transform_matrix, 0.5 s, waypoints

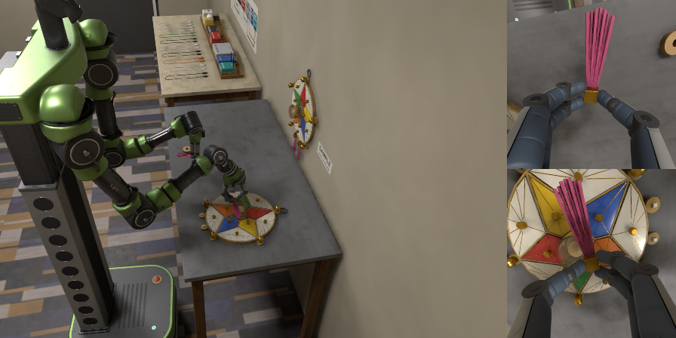R 536 28 912, 0 1 -100, -100 7 0, 10, tips 0 -15 145, 12 14 147, -12 10 146. L 391 335 911, 0 1 -100, 17 98 1, 12, tips 0 14 145, 12 -15 146, -12 -15 146. Base. Camera 416 -1205 2110, 12 76 -64, 99 -12 4
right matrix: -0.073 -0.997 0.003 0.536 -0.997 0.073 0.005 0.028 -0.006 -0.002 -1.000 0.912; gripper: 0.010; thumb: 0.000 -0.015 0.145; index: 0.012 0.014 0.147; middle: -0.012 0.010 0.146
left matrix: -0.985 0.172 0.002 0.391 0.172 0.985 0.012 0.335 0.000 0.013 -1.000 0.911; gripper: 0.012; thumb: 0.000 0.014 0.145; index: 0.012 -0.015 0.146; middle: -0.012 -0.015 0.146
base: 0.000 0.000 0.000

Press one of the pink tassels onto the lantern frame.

right matrix: -0.067 -0.998 -0.003 0.541 -0.998 0.067 0.000 0.033 0.000 0.003 -1.000 0.909; gripper: 0.000; thumb: 0.000 -0.007 0.142; index: 0.012 0.002 0.142; middle: -0.012 0.008 0.145
left matrix: -0.985 0.174 -0.003 0.396 0.174 0.985 0.013 0.341 0.005 0.012 -1.000 0.906; gripper: 0.000; thumb: 0.000 0.000 0.139; index: 0.012 -0.004 0.142; middle: -0.012 -0.001 0.140
base: -0.007 -0.008 0.006
